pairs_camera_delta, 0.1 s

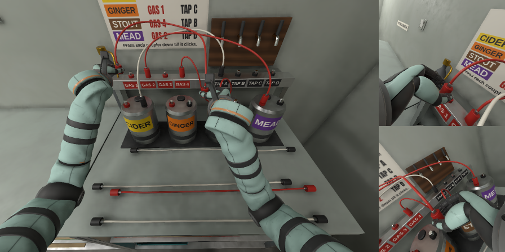R 52 -108 444, -58 -33 75, 81 -31 49, 18, tips 13 24 104, 19 54 105, 4 55 105. L -262 -210 512, 38 -44 81, 91 31 -26, 17, tips 13 -23 104, 18 -53 105, 3 -52 106. Base. Head 0 32. Camera 534, -1 -70 -71

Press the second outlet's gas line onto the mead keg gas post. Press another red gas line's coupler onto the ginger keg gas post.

R: position x=-27 y=+4 z=+10 rotation rx=+0.5 ry=-1.2 rz=-0.9 grip=-15 thumb thumb_x=+2 thumb_y=+13 thumb_z=-4 index index_x=-1 index_y=-10 index_z=-3 middle middle_x=+0 middle_y=-3 middle_z=-1 | L: position x=+1 y=-10 z=+12 rotation rx=+0.5 ry=+0.2 rz=-0.2 grip=-15 thumb thumb_x=+1 thumb_y=-14 thumb_z=-4 index index_x=+0 index_y=+8 index_z=-3 middle middle_x=+0 middle_y=+6 middle_z=-2 | base forward=+0 left=+0 turn_left=+0.0 | head pan=-0.1 tilt=+0.0
